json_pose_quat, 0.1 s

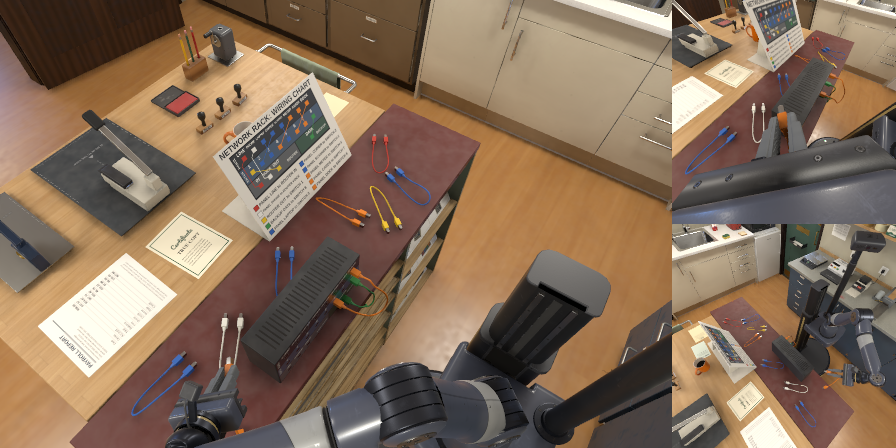R 316 -437 1156, -76 -37 -54, -59 73 33, 13. Base. Camera 421 -129 2005, -48 -32 -82, -57 82 0
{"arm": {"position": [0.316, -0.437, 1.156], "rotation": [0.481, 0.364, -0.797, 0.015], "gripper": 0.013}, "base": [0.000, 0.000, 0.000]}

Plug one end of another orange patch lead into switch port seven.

{"arm": {"position": [0.316, -0.420, 1.178], "rotation": [0.494, 0.410, -0.767, 0.002], "gripper": 0.000}}
